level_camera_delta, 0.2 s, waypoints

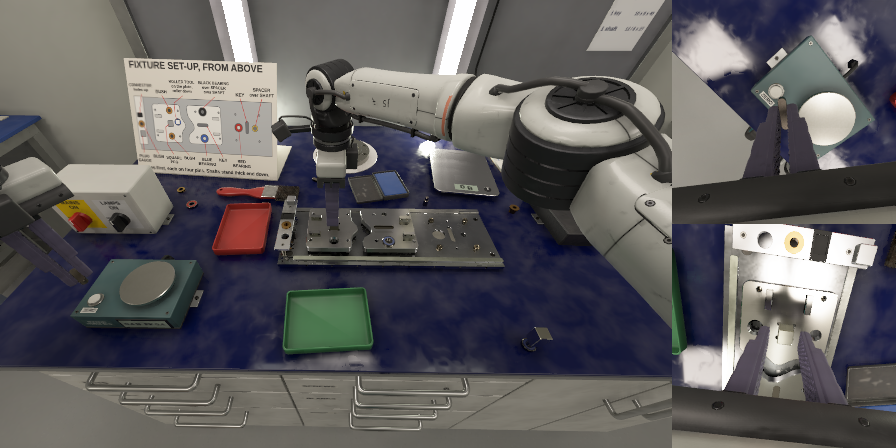R -7 407 430, 0 100 0, 2 0 100, 35. L -404 357 244, 0 100 0, 55 0 83, 9. Base. Head 0 46. Camera 485, 0 72 70, 100 0 0

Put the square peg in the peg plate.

R514471486500500500500 L500500500500500500498 B500500500
